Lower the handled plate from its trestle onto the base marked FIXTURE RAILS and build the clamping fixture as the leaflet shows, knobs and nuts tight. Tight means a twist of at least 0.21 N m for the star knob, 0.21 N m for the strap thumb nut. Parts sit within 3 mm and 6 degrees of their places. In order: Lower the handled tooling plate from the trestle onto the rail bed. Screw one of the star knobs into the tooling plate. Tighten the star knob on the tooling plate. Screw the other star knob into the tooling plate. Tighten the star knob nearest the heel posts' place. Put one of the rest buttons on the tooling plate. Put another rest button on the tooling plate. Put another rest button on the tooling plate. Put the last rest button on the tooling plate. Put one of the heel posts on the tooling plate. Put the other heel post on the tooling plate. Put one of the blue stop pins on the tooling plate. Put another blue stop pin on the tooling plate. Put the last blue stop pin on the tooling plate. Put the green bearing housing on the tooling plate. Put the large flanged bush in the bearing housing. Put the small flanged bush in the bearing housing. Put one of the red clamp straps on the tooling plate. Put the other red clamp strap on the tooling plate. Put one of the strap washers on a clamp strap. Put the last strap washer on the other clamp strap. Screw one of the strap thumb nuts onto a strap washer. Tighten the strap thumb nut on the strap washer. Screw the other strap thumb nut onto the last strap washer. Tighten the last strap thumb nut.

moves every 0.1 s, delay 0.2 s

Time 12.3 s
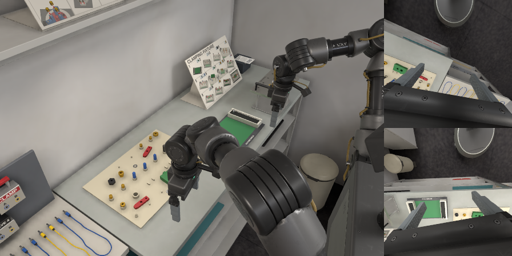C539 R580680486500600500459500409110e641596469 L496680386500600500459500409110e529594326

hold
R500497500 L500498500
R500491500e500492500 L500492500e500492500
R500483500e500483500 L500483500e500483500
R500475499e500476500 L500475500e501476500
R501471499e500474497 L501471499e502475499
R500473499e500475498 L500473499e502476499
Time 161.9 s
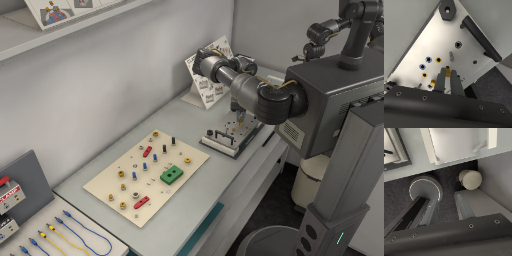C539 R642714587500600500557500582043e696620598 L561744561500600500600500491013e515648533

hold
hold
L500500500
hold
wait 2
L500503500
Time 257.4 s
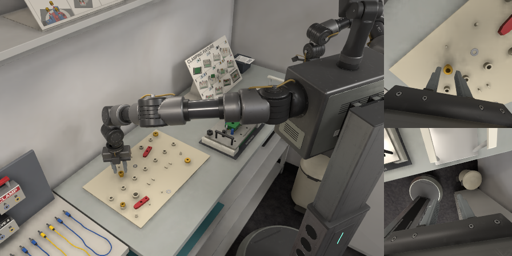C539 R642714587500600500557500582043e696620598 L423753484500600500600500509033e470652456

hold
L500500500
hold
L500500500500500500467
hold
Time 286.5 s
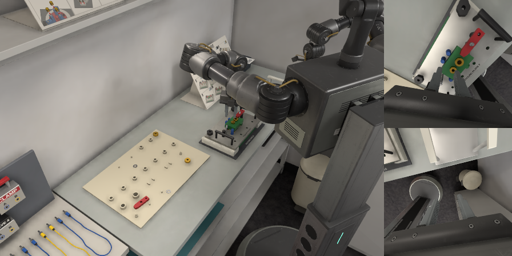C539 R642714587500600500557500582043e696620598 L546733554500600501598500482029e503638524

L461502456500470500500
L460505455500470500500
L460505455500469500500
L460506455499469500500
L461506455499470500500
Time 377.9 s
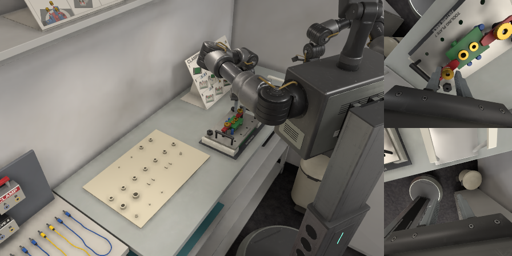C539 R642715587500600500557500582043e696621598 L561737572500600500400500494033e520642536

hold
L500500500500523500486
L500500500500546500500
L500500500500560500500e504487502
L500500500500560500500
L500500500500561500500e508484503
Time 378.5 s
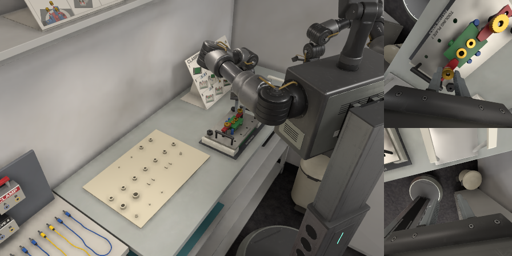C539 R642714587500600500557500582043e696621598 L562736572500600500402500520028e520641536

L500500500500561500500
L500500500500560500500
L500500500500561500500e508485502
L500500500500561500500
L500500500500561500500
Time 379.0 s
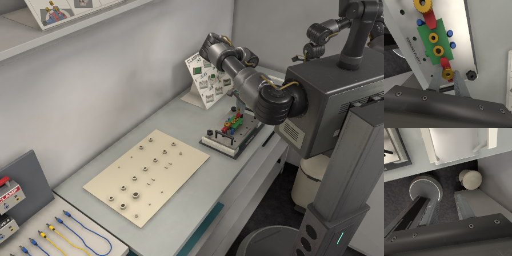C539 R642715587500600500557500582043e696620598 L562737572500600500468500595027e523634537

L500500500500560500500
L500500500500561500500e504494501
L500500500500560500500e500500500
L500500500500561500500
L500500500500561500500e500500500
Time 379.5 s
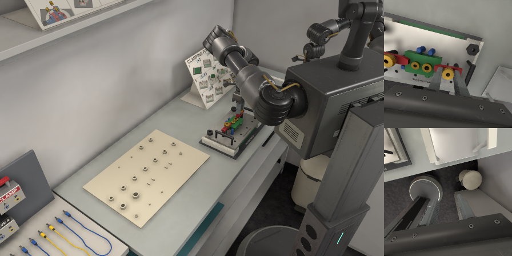C539 R642714587500600500557500582043e696620598 L562737572500600500565500576027e527628538

L500500500500561500500e500500500
L500500500500561500500e499502500
L500500500500561500500
L500500500500561500500e500499500
L500500500500560500500e497501499
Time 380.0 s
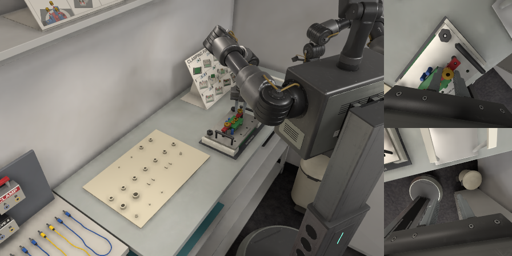C539 R642714587500600500557500582043e696621598 L562737572500600500598500481027e527628538

L500500500500561500500e497501499
L500500500500560500500e497501499
L500500500500561500500
L500500500500561500500e500500500
L500500500500561500500
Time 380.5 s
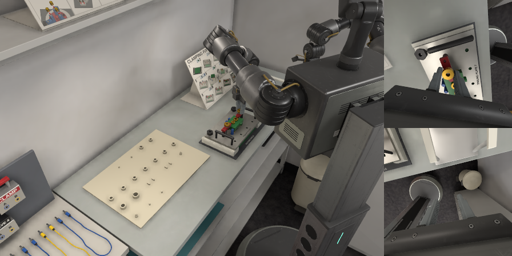C539 R642714587500600500557500582043e696620598 L562737572500600500533500406027e527628538

L500500500500553500514
L500500500500515500506
L500500500500472500500
L500500500500446499500
L499500500500439500500
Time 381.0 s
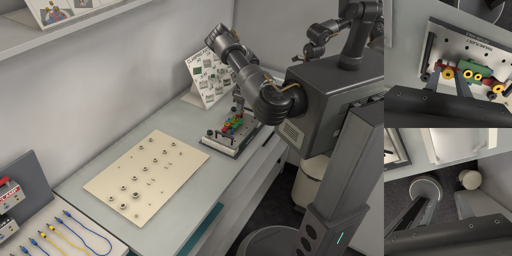C539 R642714587500600500557500582043e696620598 L562737572500600500454500411041e529626538

L499500499500439500500
L500500499500439500500
L500500500500440500500
L501500500500440500500
L500500500500440500500
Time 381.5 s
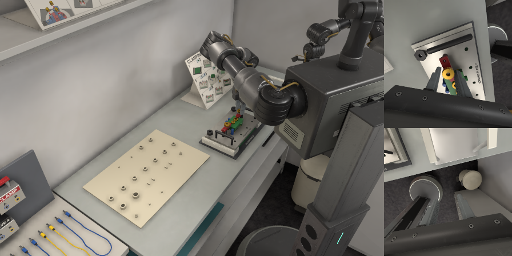C539 R642714587500600500557500582043e696620598 L561737572500600500548500412033e523634537

L500500500500440500500
Re500501500 L500500500500440500500e497511499
L500500500500439500500
Re500501500 L500500500500439500500e500503500
L500500499500439500500
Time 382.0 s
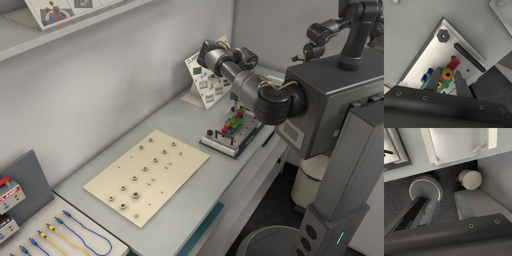C539 R642714587500600500557500582043e696621598 L561737572500600500600500497033e520641536

Re500501500 L500499500500440500500e502497501
L500500499499440500500
Re500500500 L500500500500440500500e503495501
L501500499500439500500
Re500500500 L500499500500440500500e501498501
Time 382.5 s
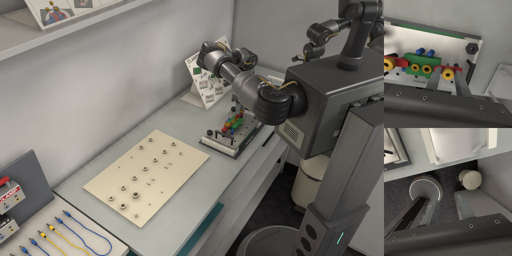C539 R642714587500600500557500582043e696621598 L561737572500600500553500585033e520642535

L500500499499439500500e500502501
L500500500500440500500e501497500
L500500500500439500500e500499501
Re500499500 L500500500500440500500e500501500
L500500500500439500500e500501500
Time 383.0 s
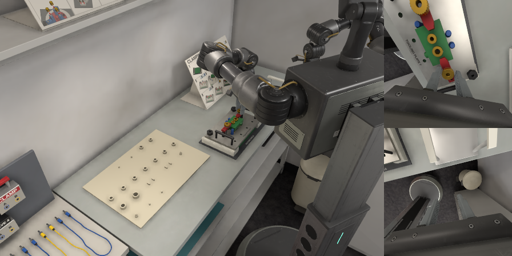C539 R642715587500600500557500582043e696621598 L562737572500600500453500588033e520642536

L500500500500440500500
L500499500500443500500e498508499
L500500499500462500500
L500500500500484500500
hold
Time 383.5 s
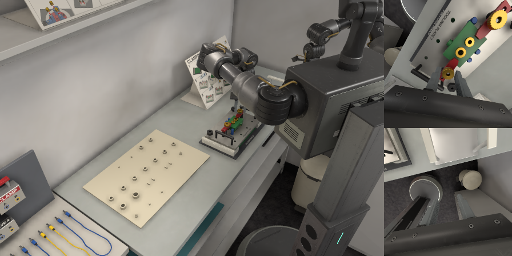C539 R642714587500600500557500582043e696621598 L562737572500600500400500506033e519644535

hold
hold
L500500500500523500486
L500500500500546500500e503487503
L500500500500559500500
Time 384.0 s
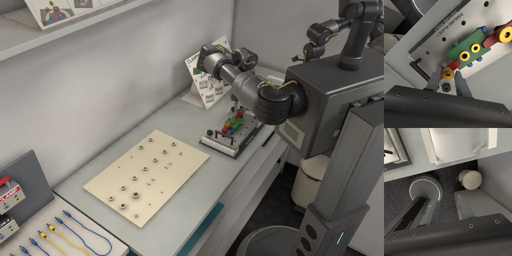C539 R642715587500600500557500582043e696621598 L562737572500600500400500494033e519645535

L500499500500560500500
L500499499500560500500
L500499499500561500492e505484502
L500499500500560500500
L500499500500560500500
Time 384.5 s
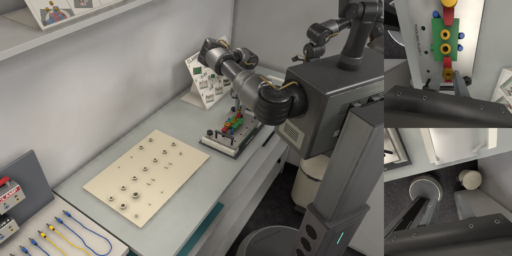C539 R642714587500600500557500582043e696621598 L562737572500600500440500580027e521639536

L500499500500560500500
L500499500500560500500e508484502
L500499500500560500500
L500499500500561500500
L500499500500560500500e505492501
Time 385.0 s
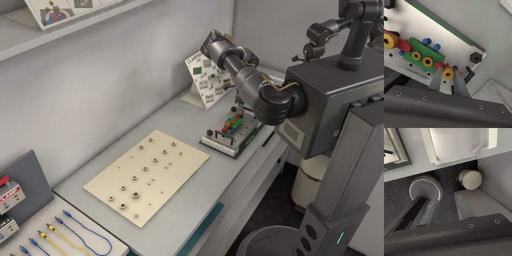C539 R642714587500600500557500582043e696621598 L562737572500600500539500592027e524632537

L500499500500561500500
L500499500500560500500e500500500
L500499500500560500500e499502500
L500499500501560500500e500500500
L500499500501561500500e501498500
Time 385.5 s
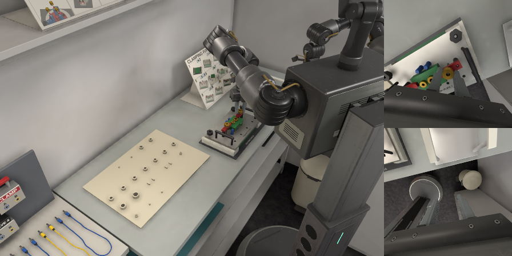C539 R642714587500600500557500582043e696621598 L562737572500600499599500514027e527628538

L500499500500560500500e500500500
L500499500500561500500e499503500
L500499500500561500500e500500500
L500499500500561500500e500500500
L500499500500560500500
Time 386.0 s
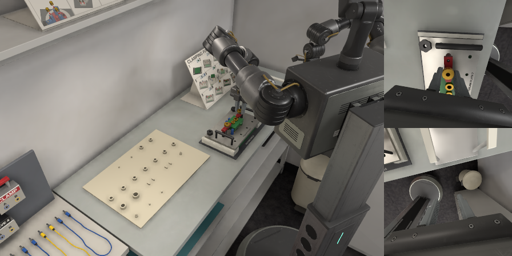C539 R642714587500600500557500582043e696621598 L561737572500600500562500422027e527629538

L501499500500560500500e500499500
L501499500500561500500
L501499500500553500514
L501499500500515500506
L500499500500471500500
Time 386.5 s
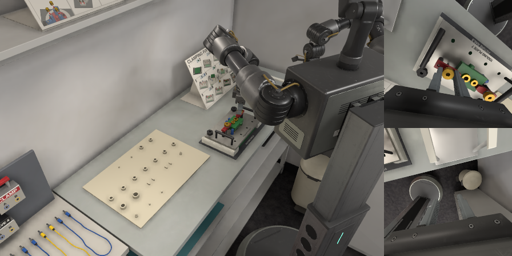C539 R642714587500600500557500582043e696621598 L561737572500600500464500407027e528628538

L499500500500445500500
L499501500500439500500
L499501499500439500500
L500500499500439500500
L500499499500439500500
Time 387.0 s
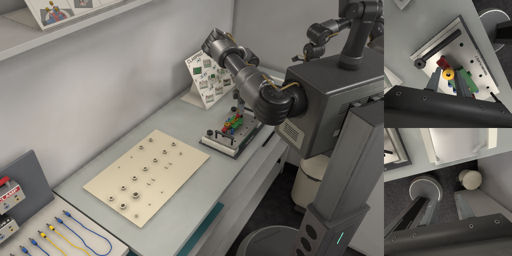C539 R642715587500600500557500582043e696621598 L562737572500600500521500402033e526631538

L501500500500440500500e493511498
L500500500500440500500
L500500500500440500500
L500500500500439500500
L500500500500440500500
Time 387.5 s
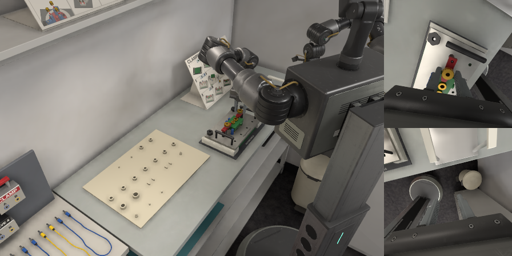C539 R642714587500600500557500582043e696621598 L562737572500600500595500469033e522638536

L500500500500440500500e498504500
L500500499500440500500
L500500500500440501500e502498501
Re501501500 L500500499500440500500e501500501
L500500500500440500500e501497501
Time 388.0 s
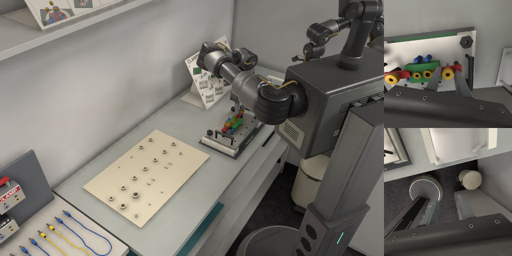C539 R642714587500600500557500582043e696621598 L562737572500600500575500566033e520643535

L500499500500439500500e500500500
Re500502500 L500500500499439500500e502499501
L500500500500439500500e500500501
L500499500500440500500e499501500
Re498495499 L500500499500440500500e499500500
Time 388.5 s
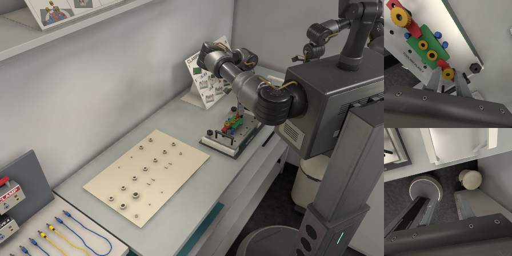C539 R642715587500600500557500582043e696621598 L562737572500600500481500598033e520643536

Re497494499 L500500500500440500500e500500500
L500500500500439500500e501498500
L500500499500439500500
L500499500500443500500e498506499
L500500500500462500500
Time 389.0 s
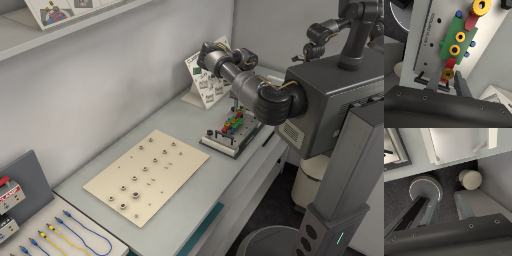C539 R642714587500600500557500582043e695620598 L562737572500600500406500533033e520643536

hold
hold
hold
hold
L500500500500523500486
L500500500500546500500
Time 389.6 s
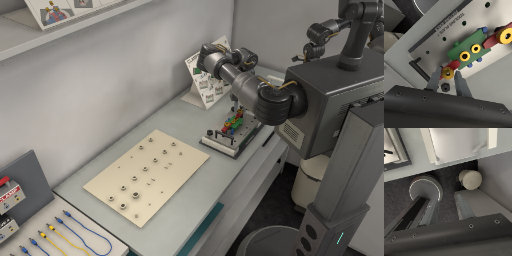C539 R642714587500600500557500582043e696620598 L562737572500600500400500490033e520644535

L500500500500559500500
L500500499500560500500e503485502
L500500499500561500500
L500500500500561500500
L500500500500561500500e508485503
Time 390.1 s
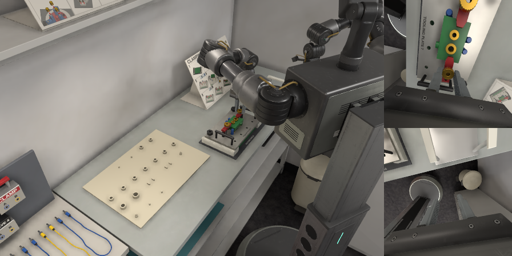C539 R642714587500600500557500582043e696620598 L562737572500600500424500565027e521641536

L500500500500561500500
L500500500500560500500
L500500500500560500500e508486502
L500500500500561500500
L500500500500561500500
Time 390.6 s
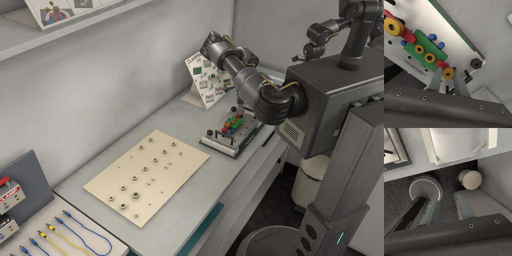C539 R642714587500600500557500582043e695620598 L562737572500600500517500598027e524633537

L500500500500561500500e504494501
L500500500501560500500e501497500
L500500500501561500500e500500500
L500500500500561500500e500500500
L500500500500561500500
